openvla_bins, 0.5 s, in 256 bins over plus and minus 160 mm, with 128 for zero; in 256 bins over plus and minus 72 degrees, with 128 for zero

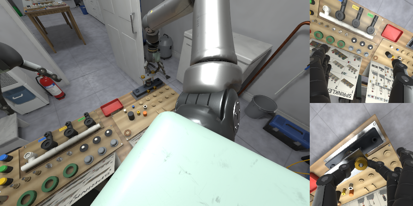R -13 -221 787, -1 62 79, 99 -8 7, 21, tips 0 -21 144, 23 78 145, 0 18 146, -23 80 145. L -388 -38 357, 0 62 79, 54 -66 52, 126, tips 0 76 145, 23 -74 147, 0 -74 147, -23 -74 147. Camera 621, 0 -62 -79

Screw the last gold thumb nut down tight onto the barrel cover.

128 128 128 127 145 151 12 128 128 128 128 128 128 128 128 128 128 128 128 128 128 128 128 128 128 255 128 128 128 128 128 128 128 128 128 128 128 128
